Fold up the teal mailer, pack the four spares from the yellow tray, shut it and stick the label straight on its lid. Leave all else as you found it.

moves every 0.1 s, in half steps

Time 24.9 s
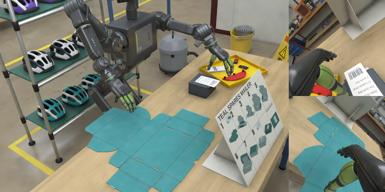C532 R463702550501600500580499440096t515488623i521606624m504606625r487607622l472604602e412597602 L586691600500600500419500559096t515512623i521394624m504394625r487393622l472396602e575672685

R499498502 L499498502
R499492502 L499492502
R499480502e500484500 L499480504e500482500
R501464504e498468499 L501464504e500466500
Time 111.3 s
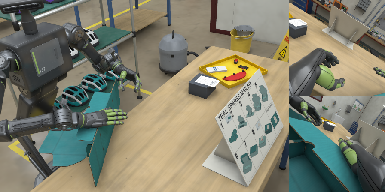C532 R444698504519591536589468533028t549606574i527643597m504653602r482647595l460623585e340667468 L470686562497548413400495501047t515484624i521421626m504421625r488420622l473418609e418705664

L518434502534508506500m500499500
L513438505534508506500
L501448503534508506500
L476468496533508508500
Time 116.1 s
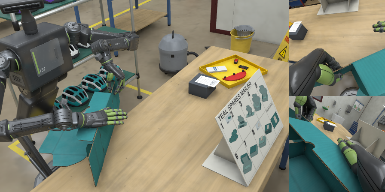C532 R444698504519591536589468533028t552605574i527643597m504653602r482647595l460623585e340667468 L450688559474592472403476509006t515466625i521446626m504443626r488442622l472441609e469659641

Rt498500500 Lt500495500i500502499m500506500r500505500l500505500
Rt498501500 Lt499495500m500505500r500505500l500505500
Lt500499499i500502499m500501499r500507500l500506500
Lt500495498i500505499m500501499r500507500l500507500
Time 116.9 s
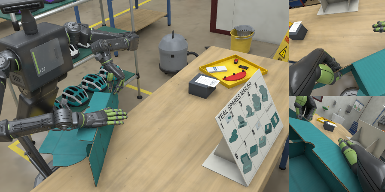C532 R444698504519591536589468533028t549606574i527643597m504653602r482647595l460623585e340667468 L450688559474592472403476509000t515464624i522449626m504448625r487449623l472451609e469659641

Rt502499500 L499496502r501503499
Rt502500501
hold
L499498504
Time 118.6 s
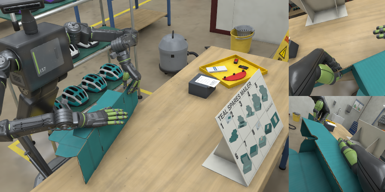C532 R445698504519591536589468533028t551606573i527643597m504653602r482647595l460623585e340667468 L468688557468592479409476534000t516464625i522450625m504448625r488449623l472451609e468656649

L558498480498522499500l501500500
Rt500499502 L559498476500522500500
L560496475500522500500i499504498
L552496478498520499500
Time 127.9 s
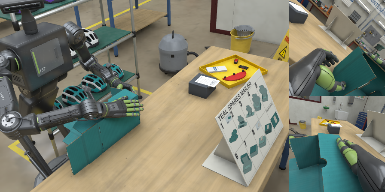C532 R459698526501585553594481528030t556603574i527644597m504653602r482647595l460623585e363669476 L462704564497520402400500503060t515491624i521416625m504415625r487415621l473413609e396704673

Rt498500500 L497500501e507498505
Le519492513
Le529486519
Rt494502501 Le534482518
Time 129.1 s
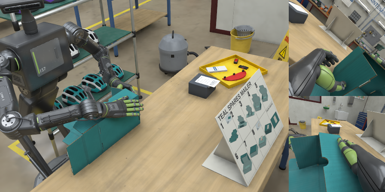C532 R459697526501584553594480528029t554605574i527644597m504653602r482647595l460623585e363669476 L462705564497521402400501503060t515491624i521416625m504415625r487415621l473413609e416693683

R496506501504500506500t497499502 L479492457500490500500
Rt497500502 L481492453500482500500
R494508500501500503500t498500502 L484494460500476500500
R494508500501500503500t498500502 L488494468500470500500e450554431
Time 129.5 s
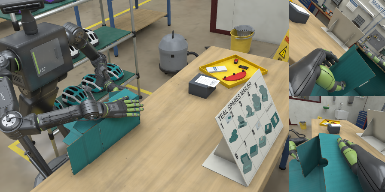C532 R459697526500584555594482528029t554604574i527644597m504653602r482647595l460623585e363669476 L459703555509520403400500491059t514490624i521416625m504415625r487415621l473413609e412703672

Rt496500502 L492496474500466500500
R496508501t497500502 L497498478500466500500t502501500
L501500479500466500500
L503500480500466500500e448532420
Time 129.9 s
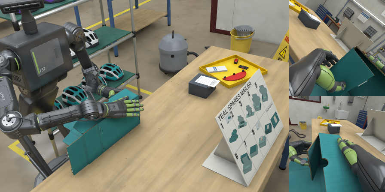C532 R459697526499583555594482528029t554605574i527644597m504653602r482647595l460623585e364669476 L459703551534520408406501466061t514491624i521415625m504415625r487415621l473413609e399713656

Rt497499502 L504500482500468500500e470522430
L502498488500480500500t502500500e488510457
Rt498499502i500500499 Li500502500
Rt496500502
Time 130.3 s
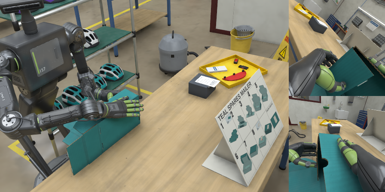C532 R459697526499583555594482528029t554604574i527643597m504653602r482647595l460623585e364668476 L460703549547520414412501452062t514492624i521415625m504415625r487415621l473413609e395715647

Lt503499500
Ri500501500 L504500495500498500500i500503500
Ri500500501 L521500482500490500500i500503501e520506467
Rt496500502 L538500471499484502500t502498501e538508446
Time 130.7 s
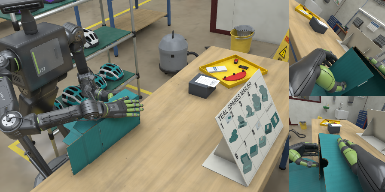C532 R459697526499583555594482528029t553604574i527645596m504653602r482647595l460623585e364669476 L461703548549520415413501450062t515492624i521415625m504415625r487415621l473413609e396716644

Ri500501499 L547498470499486502500e535504444
Ri500501499 L549498477502488501500t502497501e525502454
Ri500501499 L549498492502488501500i500499499
L544498501500488500500t501497500
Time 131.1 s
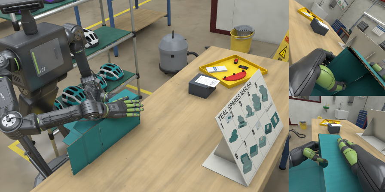C532 R459697526499583555594482528030t553604574i527646595m504653602r482647595l460623585e364669476 L471703543557521420419500442061t516492625i521418626m504415625r487415621l473413609e403717634

Ri500499501 L526498505500492500500t501496500
Ri500498501 L508498503i500499500
hold
Ri500498501 Lt500496499
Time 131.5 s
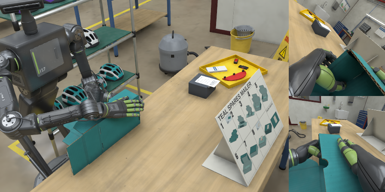C532 R459697526499584555594482528029t553604574i527644596m504653602r482647595l460623585e364669476 L476703543560521423421500438061t516492625i521416625m504415625r487415621l473413609e403717632

Ri500500501 L499500502500496500500t499500500i500508500m500507500r501507500l500507500
Ri500500501 L500506500500482500500t499501500i500512500m500512500r501512500l500512500
L499514497500470500500t499498500i500504500m500505500r500505500l500505500
L498516495500466500500t500485499i500501500m500498500e482498438
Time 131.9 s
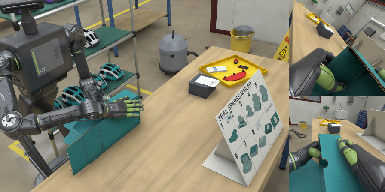C532 R459697526499583555594482528029t553604574i527644597m504653602r482647595l460623585e364669476 L476705543569521431429500429055t516494625i521425625m504424625r488424621l473422609e400717625

L498512495500468500500t501470496i500505499m500499499e498494446
L499504497500482500500t502458490i499515497m501505498r500499500e505494468
L502500501500494500500t502463489i499515497m501507498
Lt503464486i500518495m500513497r500505500l500505500
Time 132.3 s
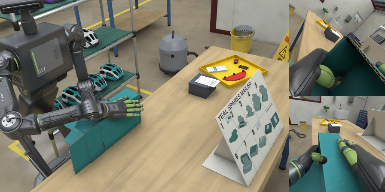C532 R459697526499584555594482528029t553604574i527643597m504653602r482647595l460623585e364668476 L476706542579521442440500420027t516470622i520431624m504426624r487422621l473420609e400716618

L504500508t502476492i500515496m500510499r500511500l500511500
Lt501485496i500512498m500506500r500511500l500511500
Lt501486495i499513496m500504500r500508500
Lt502480491i499517495m500506499e511500506
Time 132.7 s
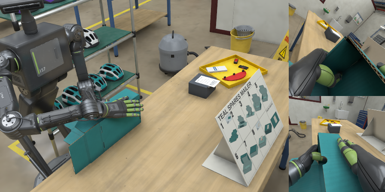C532 R459697526499584555594482528029t553604574i527643597m504653602r482647595l460623585e364668476 L476706542579521442441500419014t516464621i521435624m504433623r487433621l473431609e400716618

L497500503t502477489e518500509
Lt503474488i500520494m500509498r500505500l499505500e518500509
Li500521493m500509498r500505500l499506500
Lt502482492i499521492m500510497r500505500l500506500
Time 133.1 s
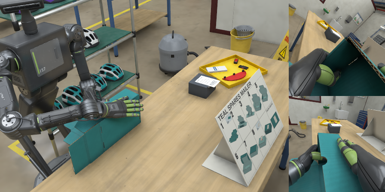C532 R459697526499584555594482528029t554604574i527643597m504653602r482647595l460623585e363668476 L476706543579521442441501419004t517456619i522438624m504437623r487436622l472435609e403716619

L497500501t502480491i498522491m501511497r501506498l500504500
Lt502479490i498522491m501511496r501506498l500504500
L496500499t502477489i500522491l500503499
Lt503476488i502522491m500511496l501503499
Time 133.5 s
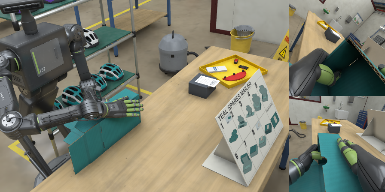C532 R459697526499584555594482528029t554604574i527643597m504653602r482647595l460623585e363669476 L476706543579520442441501419003t516458621i516440624m504439624r488439621l472438610e403716620

hold
hold
hold
Lt501486494i501513496m500506498r500502499l500501500
L494498498t500499500i500501500m500501500r500501500l499500500
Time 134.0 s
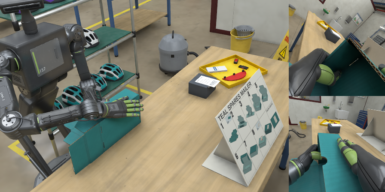C532 R459697526499584555594482528029t554604574i527643597m504653602r482647595l460623585e364669476 L476706544579520442441501419004t517458621i519440625m504439625r488439621l472438609e403716620

Lt500502500i499498500m500498500r500498500l500498500
Rt496501501 L496500501t500504500i499496500m500496500r500496500l500497500
Lt499512501i499491500m500491500r500495499l500489500
L496498501t499525502i501480500m500481500r500487500l500481500
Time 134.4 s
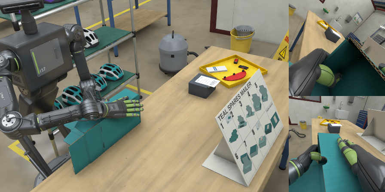C532 R459697526499584555594482528029t554605574i527643597m504653602r482647595l460623585e364668476 L476706543579521442441501420018t516466622i518433625m504432625r488434621l472431610e403716620

Lt499522502i502484500m500485500r500488500l500484500
Rt496500502 Lt499515502i503492500m500492500r500488500
Lr500494500
hold
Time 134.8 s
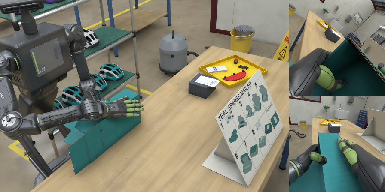C532 R459697526499584555594482528029t554605574i527643597m504653602r482647595l460623585e364668476 L475706543579521442441500420049t515485624i521421625m504421625r488420621l472418609e403716620

L501498503
hold
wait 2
R496506501 L480500521500516500500
R496504501 L463500538500532500500e500506596
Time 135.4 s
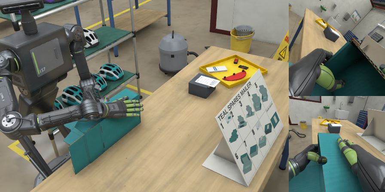C532 R459697526499584555594482528029t553604574i527643597m504653602r482647595l460623585e364668476 L474706545576521438437500422049t515485624i521421625m504421625r488420621l472418609e402716624

L459496543500536500500e508498609
R497498501 L468492537502536501500
R501482496t498500502 L479492531504536501500
R504462489498500499500 L487492525504536501500
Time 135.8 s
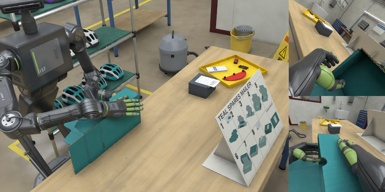C532 R459695525499583555594483528029t552604576i527643597m504653602r482647595l460623585e364668476 L466705552553523418416501446049t515485624i521421625m504421625r488420621l472418609e405715647

R489450477490502492500t501500500 L488488521503536503500
R468448465483504483500t502500499 L486486521505536504500e552460580
R452450455478504479500 L491482520508536503500
R441452450478502479500t501500499 L497476520510534501500
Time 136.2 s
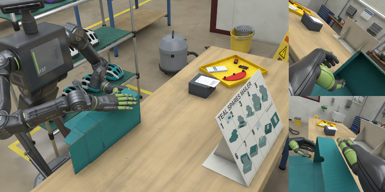C532 R452684516511590543592475529029t554604575i527643597m504653602r482647595l460623585e355662470 L463702556528528408404500470049t515485624i521421625m504421625r488420621l472418609e416706664

R428462445482502485500e416472468 L510460520514532503500
R418474439487502489500t501500499e403476474 L521444518518530502500
R412476437489500490500t502500499e396480482 L526438518523530502500
R409476438490500492500 L526442518523530502500
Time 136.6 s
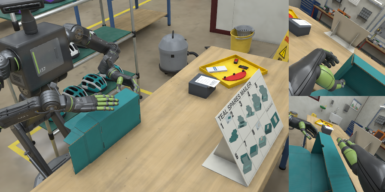C532 R437679504520592534590470530029t555604574i527643597m504653602r482647595l460623585e334657464 L467693560509540409400501491049t515485624i521421625m504421625r488420621l472418609e435688676

R411474439490502492500 L518454510518532498500
R413474441488502492500t501500500 L510466501511532493500
R413472441488500492500 L506474496508532490500
R415472440490500492500t501499500 L503478491506534489500
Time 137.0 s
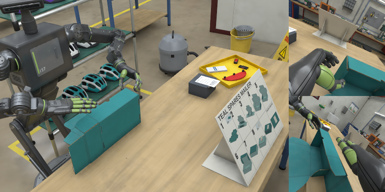C532 R416673488527593524588466532030t557604574i527643597m504653602r482647595l460623585e311651465 L469685560487550414402507519049t515485624i521421625m504421625r488420621l472418609e446669681

R420482440490500492500t499500500 L502480488506534489500
R423498441491500490500 L502480488507534487500
R434534451491502490500 L502480488505534487500
R449564465492502493500t498501500 L502478488505534487500
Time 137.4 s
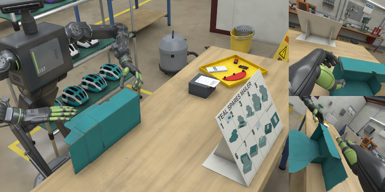C532 R402674477534592517586462534030t556604574i527643597m504653602r482647595l460623585e292642471 L469681558472555421410513541049t515485624i521421625m504421625r488420621l472418609e451659681

R470550483t500500501 L502480488506534489500
R489516494497500501500t501500500 L503480491506532489500
Rt501500500 L503480491505532487500
L501480490505532487500
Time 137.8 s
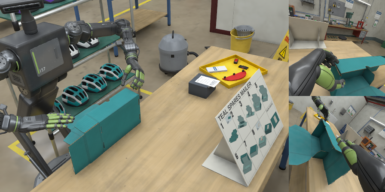C532 R398681475535593515586462534030t556604574i527643597m504653602r482647595l460623585e289640473 L470677555458562434426519565049t515485624i521421625m504421625r488420621l472418609e456652678

Rt499500500 L498480487507534487500
L496478486507534487500
L498478487504534489500
L498478487504536489500
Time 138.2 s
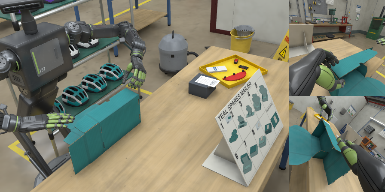C532 R398681475535593515586462534029t555604574i527643597m504653602r482647595l460623585e289640473 L469673552448569449447521582049t515485624i521421625m504421625r488420621l472418609e460654670

L494482481505536487500
L492486469505534487500
L486494457507534487500
L481498447505534487500
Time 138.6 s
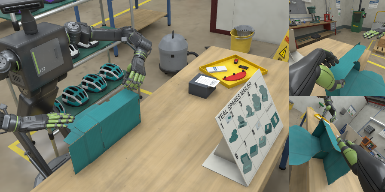C532 R398681475534593515586462534030t556604574i527643597m504653602r482647595l460623585e289640473 L467671544444576467473522594049t515485624i521421625m504421625r488420621l472418609e466657656

L478500441505532487500
L476500443507532487500
L475500445507534487500e515490403
L477500445505532487500e510484406
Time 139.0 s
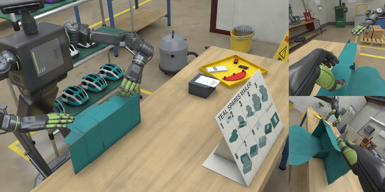C532 R398681475534593515586462534030t556604574i527643597m504653602r482647595l460623585e289640473 L463672533444581483497519598049t515485624i521421625m504421625r488420621l472418609e470657636

L485500465503522491500
L495500490
hold
L500498506
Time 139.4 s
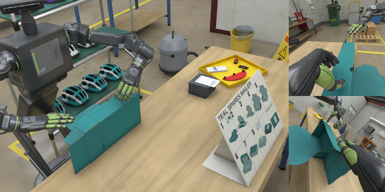C532 R398681475535593515586462534030t556604574i527643597m504653602r482647595l460623585e289640473 L461672529446584490508517598049t515485624i521421625m504421625r488420621l472418609e471655628

hold
hold
R499500502
R500500506
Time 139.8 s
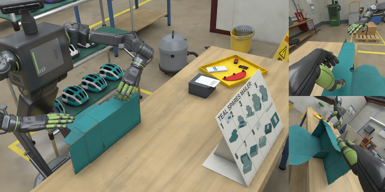C532 R398681475535593515586462534030t556604574i527643597m504653602r482647595l460623585e289640473 L461672528446584489507517598049t515485624i521421625m504421625r488420621l472418609e471655628

R502498507
hold
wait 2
Lt502500500i500498500
Lt524487500i501488500m500491502r500497501
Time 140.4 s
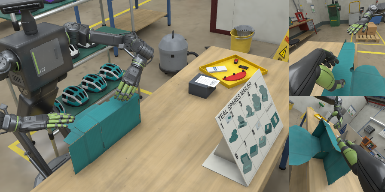C532 R398681475535593515586462534030t556604574i527643597m504653602r482647595l460623585e289640473 L461672528446584489507517598049t515485624i521421625m504421625r488420621l472418609e471655628

Lt547465489i503459491m500472502r499482501l498493498
Lt552443472i504450483m500449494r497459494l494480493
Lt529432457i505452474m501439478r496445480l491470486
Lt495439457m501455476r496455477l491469481
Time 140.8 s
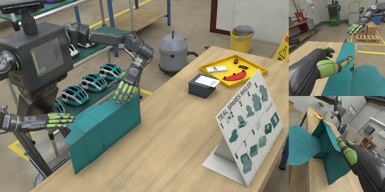C532 R398681475535593515586462534030t556604574i527643597m504653602r482647595l460623585e289640473 L461672528446584489507517598048t573434601i525371610m504372621r485382617l467400603e471655628

Lt488465474l494482487
Lt486483489i501495494m500492492r499490490l497491492
Lt493495498i500497497m500496497l498494494
R500506506 L497512497
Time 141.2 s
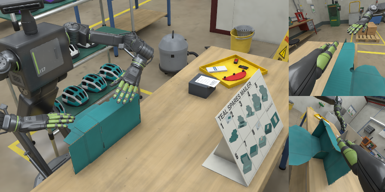C532 R398681475535593515586462534030t556604574i527643597m504653602r482647595l460623585e289640473 L461672528446584489507517598030t559397574i527357597m504347602r483356598l461380589e471655628

R505528515 L487546483t499500501
R513544524501498498500 L478576471498498499500t499500500m500500499l500499498
R523538531 L478584467t501500500m500499498l500499498
R523524530 L480576472t499499499
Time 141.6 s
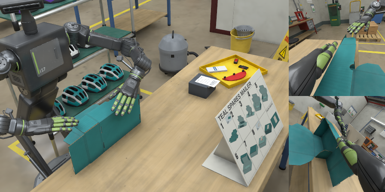C532 R400688478535592516586462535030t556604574i527643597m504653602r482647595l460623585e292643472 L458684523446584489507518598030t556397575i527356597m504347603r483355597l460377586e469663624

R514510520 L486558486m500499498l500499498e489526488
L491540501m500498497e494516498
L493528508t499500500e496512505
L493520508t500500501m500497497
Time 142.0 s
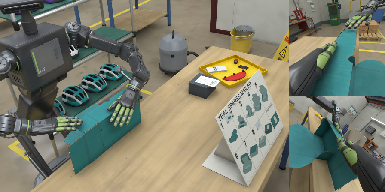C532 R403691481535592516585462535030t556604574i527643597m504653602r482647595l460623585e293645471 L455697521446584488507518598028t556396574i527356597m504349605r483355597l461379588e467667623

L491512507
L491512507m500497496l499498498
Lm500498497
L494510504t497499500m500499499l499498497
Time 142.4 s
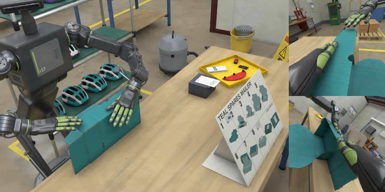C532 R403690482535592516585461535030t556604574i527643597m504653602r482647595l460623585e293645471 L454698521448584488507518598030t558397574i527356597m504346602r483355597l460378587e467667624

Lt499500500m500501500l500498498
Lt497500501
R499510502501500498500 Lm500501501l501500500
R499542502503500491500 Ll500501501
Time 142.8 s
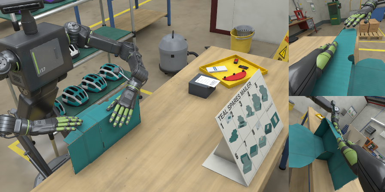C532 R403691481535592516585461535030t556604574i527643597m504653602r482647595l460623585e293646471 L454698521448585488507518598030t557397574i527356597m504347602r483355597l460376584e467667624

R502568505505500485500
R509576512507500481500e511534500 Lt495499501
R517574519507500481500e516552502
R530570530507500481500e520578509
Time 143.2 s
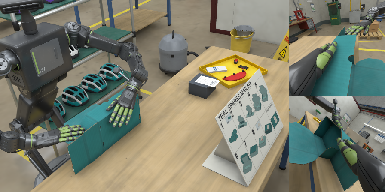C532 R406707484548585521579448532030t556604574i527645595m504653602r482647595l460623585e295654471 L454698521448585488507518598030t556396574i527356597m504347602r483355597l460377585e467667624

R538560541507498479500i500498502e522598521
R543544545507498479500e523604531 Lt496499501
R546530550507500481500i500498502e522600540
R550512558506504483500e523588542 Lt498499501
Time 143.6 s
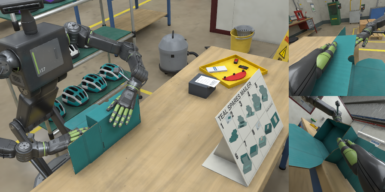C532 R416717493560575527570434529030t556604574i526643597m504653602r482647595l460623585e300676478 L454698521448585488507518598030t556396574i527356597m504347602r483355597l460377585e467667624

R551496560506504483500i500499502e526574541 Lt497499501
R546480557506504483500i500500501e524558534
R537470545505506487500i500501500m501500501
R527468533504504489500 Lt497500501
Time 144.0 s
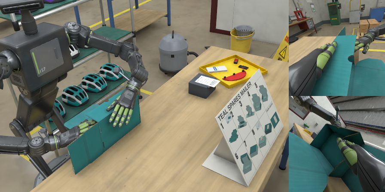C532 R425715504569567528563426524029t556604574i526643598m503653602r482647595l460623585e305689485 L454698521448585488507518598030t556396574i527356597m504347602r483355597l460377585e467667624

R515470522503502491500i500502497m502500500
R507474515m502501499
R498488506i500502498
R488516492496498505500m501501498 Lt496499502
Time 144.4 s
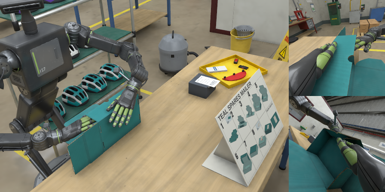C532 R428709508572563528560422521029t556604574i526643598m505653603r482647595l460623585e306690486 L454698521448585488507518598030t556396574i527356597m504347602r483355597l460377585e467667624

R479534482497498509500
R473532474497496509500i500501498m500499500
R468526465494496511500i500500499m499501498 L497510503t497500501
R459516460496496511500i500499501 Lt499500501
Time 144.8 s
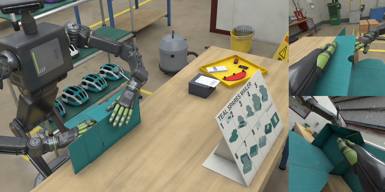C532 R423716503568568528564427525030t556604574i526645596m506652603r482647595l460623585e303687485 L454698521448585488507518598030t555396575i527356597m504347602r483355597l460377585e467668624

R452508455497498509500m499501499 Lt498500501
R445504451497498508500
R449502459497498508500
R471498479
